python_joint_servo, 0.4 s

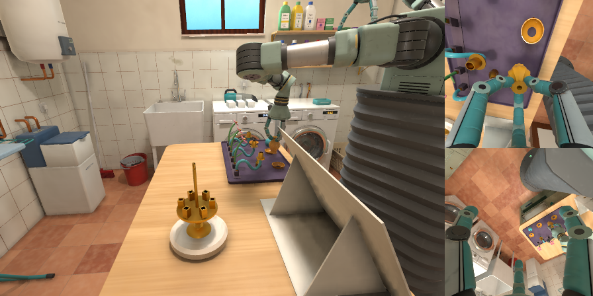R joints 130 30 -81 100 -104 142 115, 362 -127 571, 0 0 -100, 0 100 0, 142, tips 0 -82 147, 71 41 147, -71 41 147. L joints 84 49 -106 118 -134 91 -28, 426 244 123, 4 6 -100, 27 -96 -4, 18, tips 0 19 146, 14 -9 146, -13 -8 146. Torso joints 505. Base. Camera -266 885 452, 82 -44 -38, -48 -88 -2
right.servo_j([2.266, 0.526, -1.406, 1.744, -1.814, 2.475, 2.011])
right.gripper.move(0.142)
right.move_thumb(0.000, -0.082, 0.147)
right.move_index(0.071, 0.041, 0.147)
right.move_middle(-0.071, 0.041, 0.147)
left.servo_j([1.473, 0.852, -1.858, 2.061, -2.337, 1.584, -0.496])
left.gripper.move(0.018)
left.move_thumb(0.000, 0.019, 0.146)
left.move_index(0.014, -0.009, 0.146)
left.move_middle(-0.013, -0.008, 0.146)
torso.move(0.505)
base.move(0.000, 0.000, 0.000)

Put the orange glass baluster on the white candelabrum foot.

left.servo_j([1.599, 1.148, -1.829, 2.232, -2.296, 1.683, -0.482])
left.gripper.move(0.003)
left.move_thumb(0.000, 0.008, 0.142)
left.move_index(0.006, 0.000, 0.141)
left.move_middle(-0.005, 0.000, 0.141)
